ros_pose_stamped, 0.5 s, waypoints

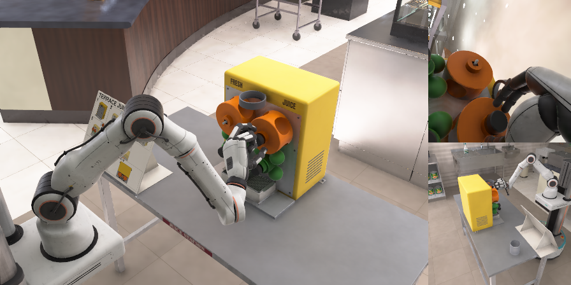R 699 -206 299, 100 0 -1, 0 72 69, 57, tips 20 27 176, 34 106 178, 9 106 178, -14 57 89, -31 55 79. Base. Camera -298 -970 1135, 60 58 -56, 69 -72 -1
pose: {position: {x: 0.6990, y: -0.2062, z: 0.2987}, orientation: {x: 0.263, y: 0.660, z: 0.263, w: 0.653}}
gripper: {position: 0.0571}
thumb: {thumb_x: 0.0204, thumb_y: 0.0273, thumb_z: 0.1762}
index: {index_x: 0.0342, index_y: 0.1055, index_z: 0.1775}
middle: {middle_x: 0.0088, middle_y: 0.1060, middle_z: 0.1780}
ring: {ring_x: -0.0139, ring_y: 0.0574, ring_z: 0.0893}
little: {little_x: -0.0306, little_y: 0.0553, little_z: 0.0790}
base: {forward: 0.0000, left: 0.0000, turn_left: 0.000}

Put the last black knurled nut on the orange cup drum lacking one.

pose: {position: {x: 0.6632, y: -0.2013, z: 0.2964}, orientation: {x: 0.224, y: 0.677, z: 0.230, w: 0.662}}
gripper: {position: 0.0570}
thumb: {thumb_x: 0.0209, thumb_y: 0.0276, thumb_z: 0.1763}
index: {index_x: 0.0346, index_y: 0.1062, index_z: 0.1775}
middle: {middle_x: 0.0088, middle_y: 0.1062, middle_z: 0.1780}
ring: {ring_x: -0.0140, ring_y: 0.0571, ring_z: 0.0934}
little: {little_x: -0.0302, little_y: 0.0554, little_z: 0.0839}
base: {forward: 0.0000, left: -0.0001, turn_left: 0.000}
